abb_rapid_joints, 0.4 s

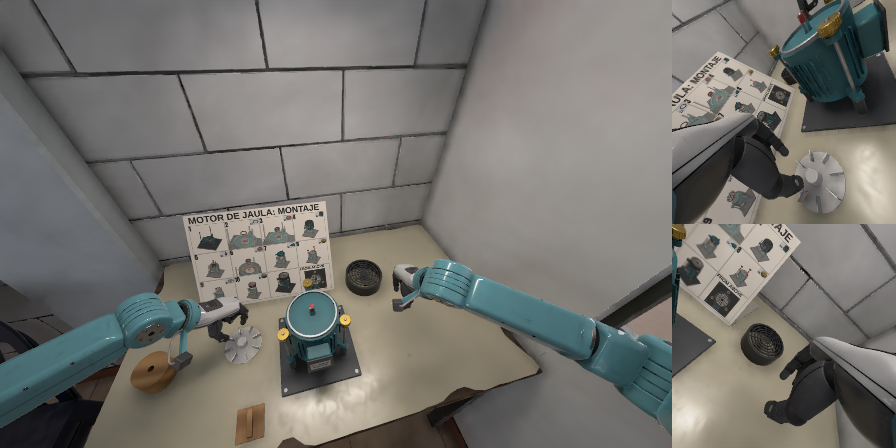R joints 45 46 -61 116 25 -74 59, 470 -186 904, 0 0 -100, 100 8 0, 23, tips 15 20 124, 15 73 125, 6 44 74. L joints 26 60 -47 114 49 -45 10, 419 245 863, 0 0 -100, -80 60 0, 21, tips 15 -22 125, 15 -71 125, 6 -44 74. Torso joints 362. Base. Camera 136 -3 1429, 77 -3 -63, -4 -100 0
T_ROB_R: MoveAbsJ [44.6,45.9,-61.3,116.1,24.8,-73.7,58.5], vmax, fine, tool0;
T_ROB_R: g_MoveTo 22.9;
T_ROB_R: Set_thumb [14.5,20.3,124.0];
T_ROB_R: Set_index [15.1,72.9,125.1];
T_ROB_R: Set_middle [6.1,43.5,74.2];
T_ROB_L: MoveAbsJ [26.0,60.1,-47.3,113.7,49.4,-45.5,9.7], vmax, fine, tool0;
T_ROB_L: g_MoveTo 20.8;
T_ROB_L: Set_thumb [15.0,-21.9,124.6];
T_ROB_L: Set_index [15.4,-71.5,125.3];
T_ROB_L: Set_middle [6.1,-43.8,73.8];
Set_torso [361.9];
Set_base [0.0,0.0,0.0];

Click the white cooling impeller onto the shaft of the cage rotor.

T_ROB_R: MoveAbsJ [44.6,45.9,-61.3,116.1,24.7,-73.7,58.5], vmax, fine, tool0;
T_ROB_R: g_MoveTo 23.1;
T_ROB_R: Set_thumb [14.6,20.0,124.0];
T_ROB_R: Set_index [15.0,72.9,125.1];
T_ROB_R: Set_middle [5.7,43.5,74.0];
T_ROB_L: MoveAbsJ [25.6,58.2,-49.6,108.6,51.3,-41.4,3.3], vmax, fine, tool0;
T_ROB_L: g_MoveTo 21.1;
T_ROB_L: Set_thumb [15.4,-21.3,124.6];
T_ROB_L: Set_index [14.7,-71.6,125.9];
T_ROB_L: Set_middle [6.3,-44.2,73.4];
